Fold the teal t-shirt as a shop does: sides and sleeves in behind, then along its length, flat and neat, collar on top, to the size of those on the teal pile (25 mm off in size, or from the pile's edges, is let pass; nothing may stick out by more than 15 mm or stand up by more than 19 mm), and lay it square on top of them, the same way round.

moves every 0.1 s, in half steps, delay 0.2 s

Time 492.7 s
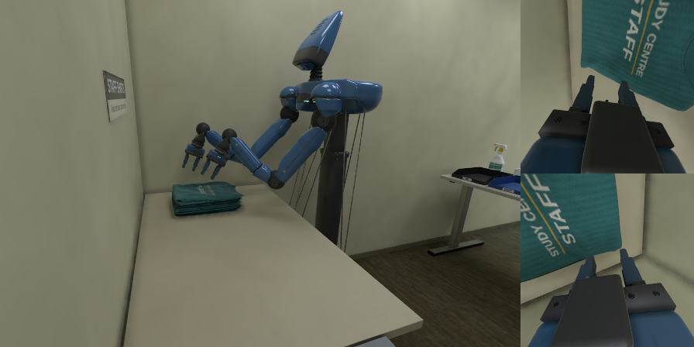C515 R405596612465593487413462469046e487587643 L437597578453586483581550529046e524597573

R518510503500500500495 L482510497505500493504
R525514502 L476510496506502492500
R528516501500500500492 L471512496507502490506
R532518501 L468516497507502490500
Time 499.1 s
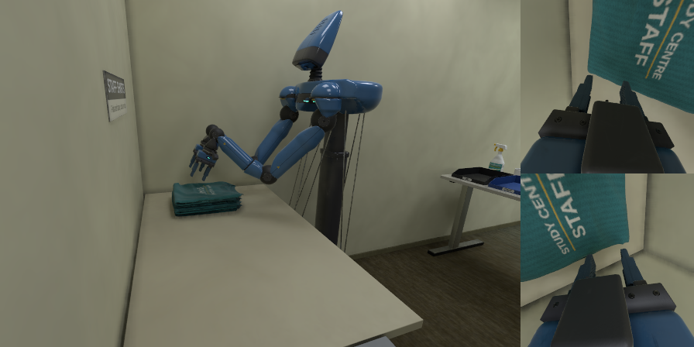C515 R412597617458589485416455470048e496595647 L426597574458590485584544531052e515590571

L500500500
L500500500500500500495
R502500501500500500497
hold
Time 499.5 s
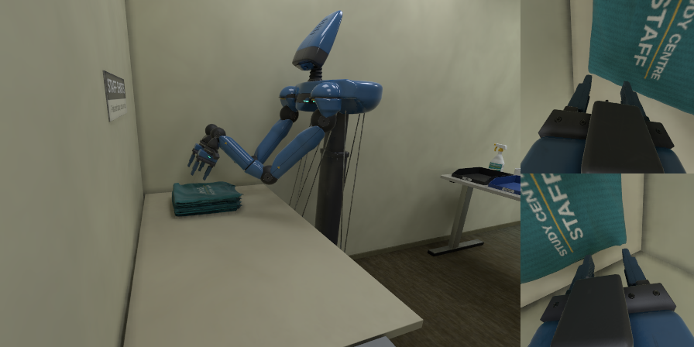C515 R412596616457589485416455470053e495594646 L426596575457589485584545530055e516590572

L502498501500500500505
hold
L500500500
R500500500
R494506498502500496500
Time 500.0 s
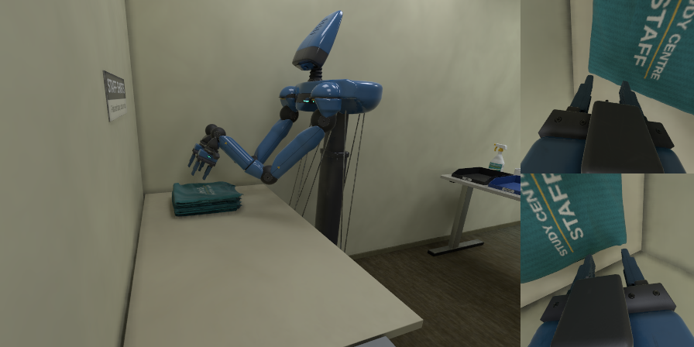C515 R412596616457589485416455470050e495594646 L427596575457589485584545530050e516590572

R490512493503500493500
R487518490504498491500
R486520492502500490505
R486522492503500488500
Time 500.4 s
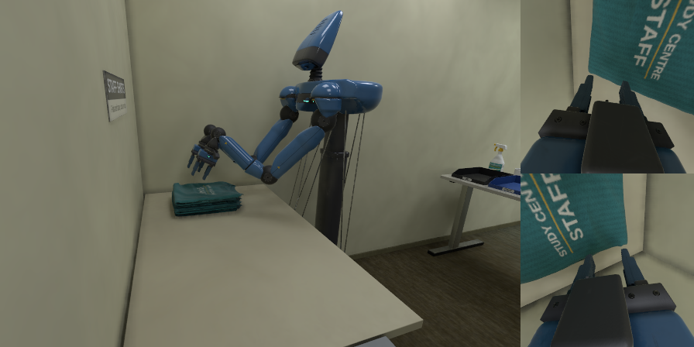C515 R411598615460590486415457470050e494593645 L426596575457589485584545530050e516590572

R484524491506500487503
R485526489506500487500
R485526489504500486500
R484528491504500486500
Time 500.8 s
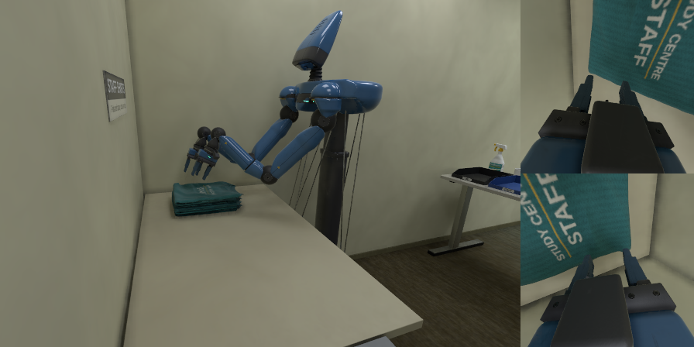C515 R407603613468594489411467468055e490589644 L426596575457589485584545530050e516590572

R484528491506500487500
R485526489506500487500
R487524490504500486500
R488524493504500486500
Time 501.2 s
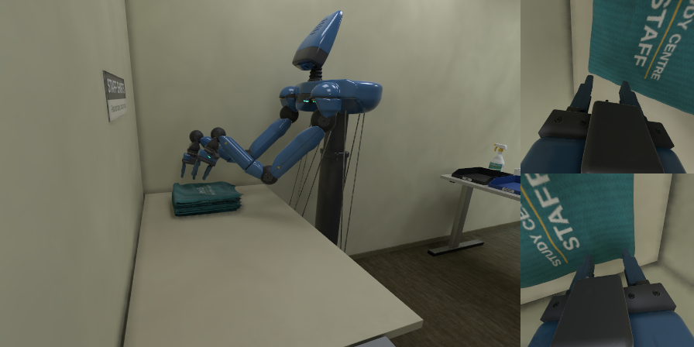C515 R404610611479597493408478467053e485584641 L426596575457589485584545530050e516590572

R489526495506500487500
R493526497505500489500
R494526499504500491500
R492526503503500493500
